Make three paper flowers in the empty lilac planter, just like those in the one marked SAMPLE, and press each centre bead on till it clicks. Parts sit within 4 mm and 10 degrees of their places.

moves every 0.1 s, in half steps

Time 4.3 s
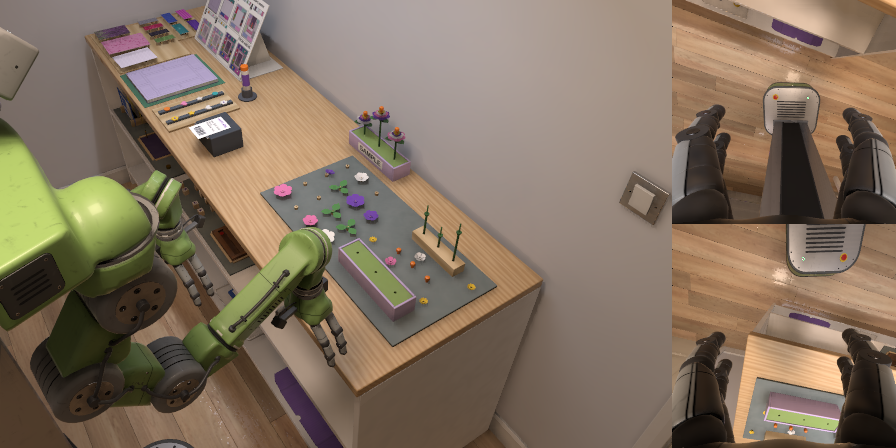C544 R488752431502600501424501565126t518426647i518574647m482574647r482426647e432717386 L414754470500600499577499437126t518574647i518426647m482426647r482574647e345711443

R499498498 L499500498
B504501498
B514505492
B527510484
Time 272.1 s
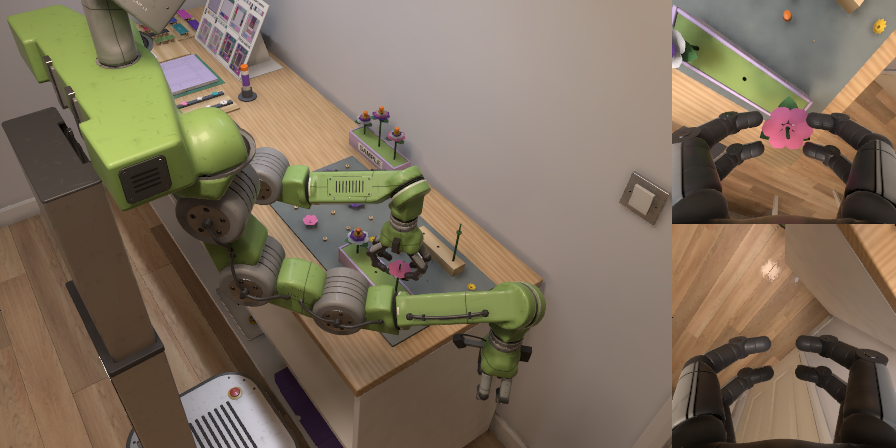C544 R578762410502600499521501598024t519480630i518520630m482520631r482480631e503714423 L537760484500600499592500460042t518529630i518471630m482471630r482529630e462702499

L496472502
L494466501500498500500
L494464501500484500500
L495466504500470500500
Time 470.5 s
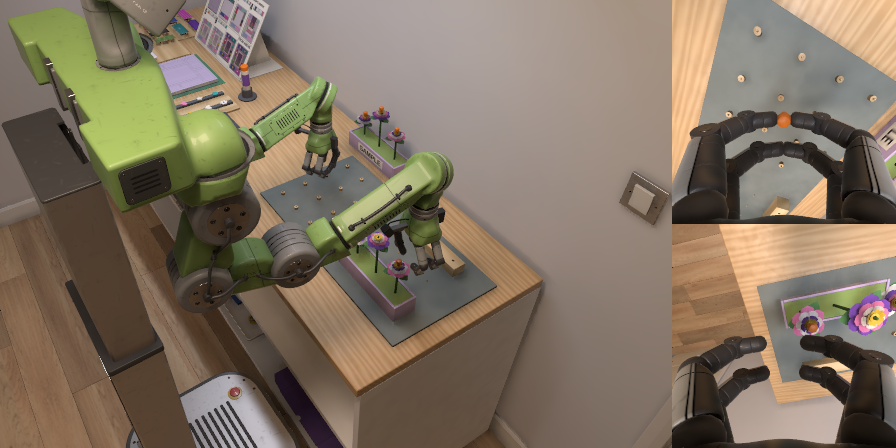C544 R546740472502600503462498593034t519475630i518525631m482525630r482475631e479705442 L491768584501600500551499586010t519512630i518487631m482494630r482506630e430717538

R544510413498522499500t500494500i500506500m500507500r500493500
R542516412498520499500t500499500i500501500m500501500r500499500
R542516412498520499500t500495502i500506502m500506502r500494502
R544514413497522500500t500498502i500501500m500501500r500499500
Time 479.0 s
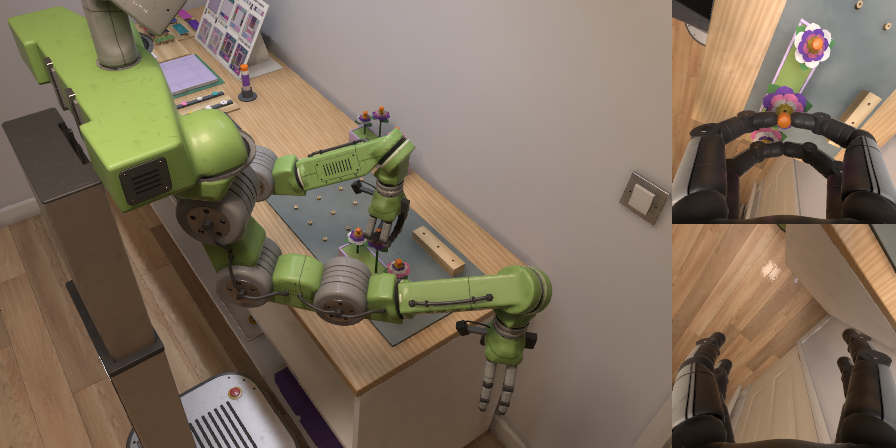C544 R578752410502600499520501598126t518426647i518574647m482574647r482426647e504706423 L530748497501600500551499586010t519512630i518487630m482494630r482506630e456706505

L497498500
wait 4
L497500500
hold
L497500500
L497500500
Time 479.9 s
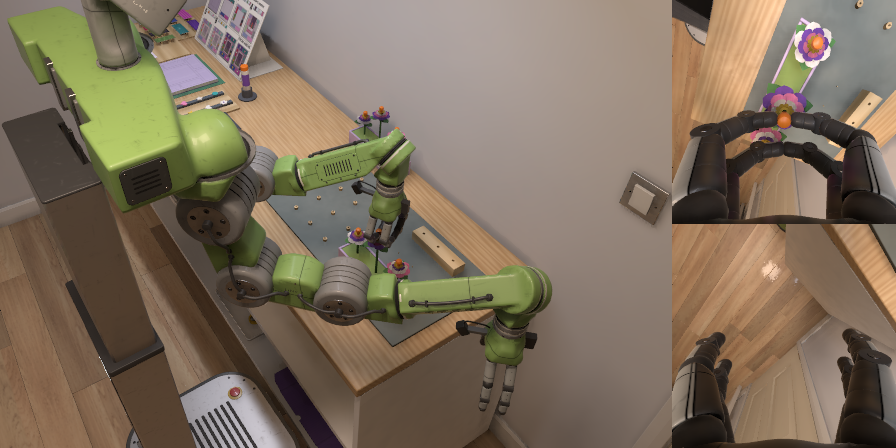C544 R578752410502600499520501598126t518426647i518574647m482574647r482426647e504706423 L531748497501600500551499586010t519512630i518487630m482494630r482506630e456706505

L497502500
L496502502
L496502502
hold
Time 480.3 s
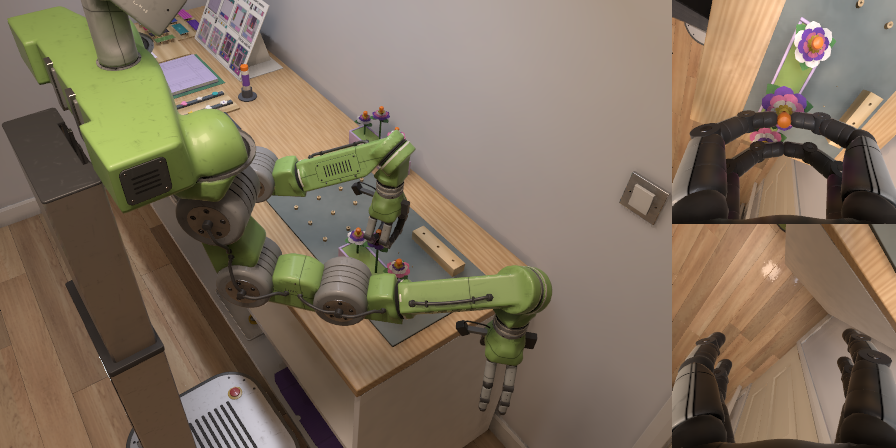C544 R578752410502600499520501598126t518426647i518574647m482574647r482426647e504706423 L530749497501600500551499586010t519512630i518487630m482494630r482506630e456706505

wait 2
L497500500t500495497i501508496m500508496r500492496
Lt500494497i500510495m500509495r500491495
L498502503
L496502505m500510494r500490494
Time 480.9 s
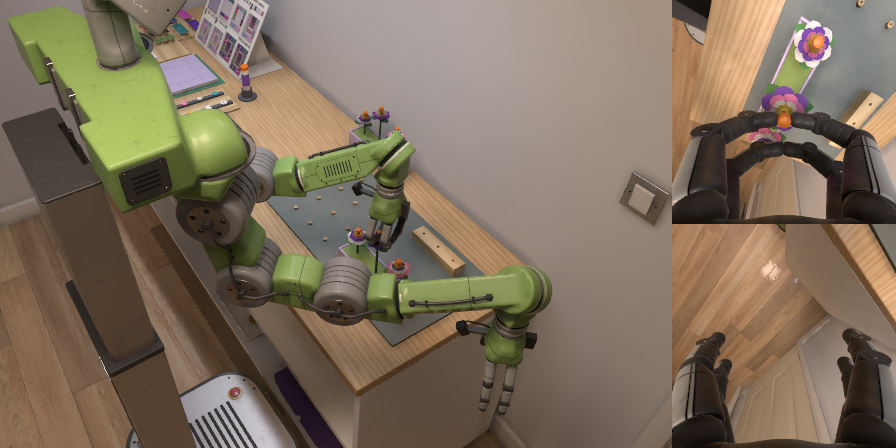C544 R578752410502600499520501598126t518426647i518574647m482574647r482426647e504706423 L531749497501600500551499586009t519512630i518487630m482494630r482506630e456706505

L495502506t500494497
L496500505
L496502505
L498502503
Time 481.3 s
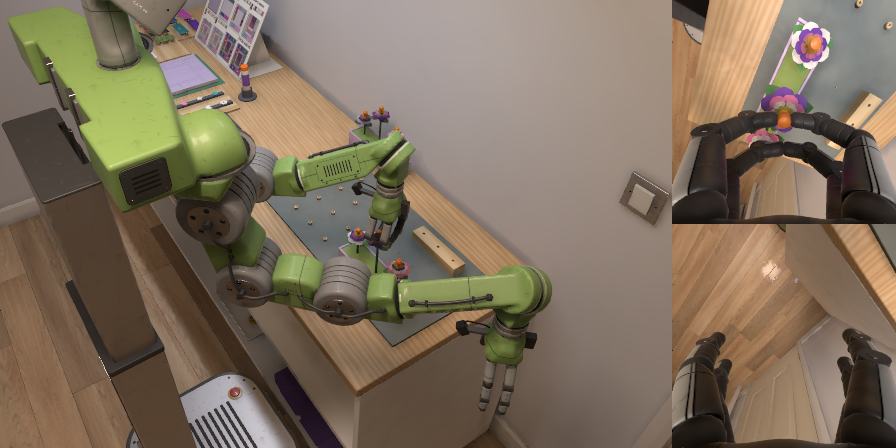C544 R578752410502600499520501598126t518426647i518574647m482574647r482426647e504706423 L531750498501600500551499586009t519512630i518487630m482494630r482506630e456707506

L498502503
L496504502
L497504500
L496504499
